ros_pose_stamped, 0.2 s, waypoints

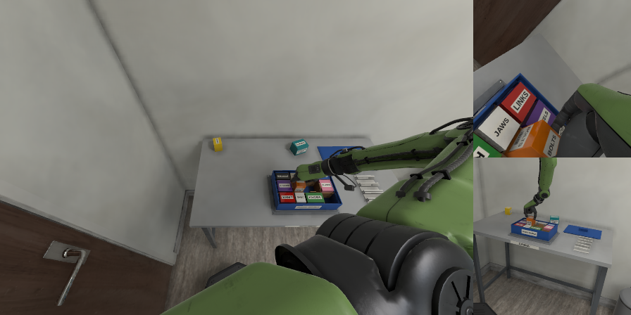R 340 -442 116, 23 -11 -97, 44 90 0, 22, tips 15 21 125, 15 72 126, 6 44 66, -10 42 59. Base. Head -25 52. Camera 118 -32 764, 56 -26 -79, -42 -91 0
pose: {position: {x: 0.3403, y: -0.4422, z: 0.1156}, orientation: {x: 0.224, y: 0.966, z: -0.029, w: 0.127}}
gripper: {position: 0.0223}
thumb: {thumb_x: 0.0148, thumb_y: 0.0206, thumb_z: 0.1246}
index: {index_x: 0.0147, index_y: 0.0721, index_z: 0.1256}
middle: {middle_x: 0.0065, middle_y: 0.0437, middle_z: 0.0662}
ring: {ring_x: -0.0098, ring_y: 0.0420, ring_z: 0.0590}
base: {forward: 0.0000, left: 0.0000, turn_left: 0.000}
head: {pan: -0.438, tilt: 0.909}

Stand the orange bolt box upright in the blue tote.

pose: {position: {x: 0.3405, y: -0.4420, z: 0.1104}, orientation: {x: 0.224, y: 0.966, z: -0.029, w: 0.127}}
gripper: {position: 0.0077}
thumb: {thumb_x: 0.0144, thumb_y: 0.0277, thumb_z: 0.1236}
index: {index_x: 0.0152, index_y: 0.0663, index_z: 0.1249}
middle: {middle_x: 0.0065, middle_y: 0.0437, middle_z: 0.0661}
ring: {ring_x: -0.0098, ring_y: 0.0421, ring_z: 0.0590}
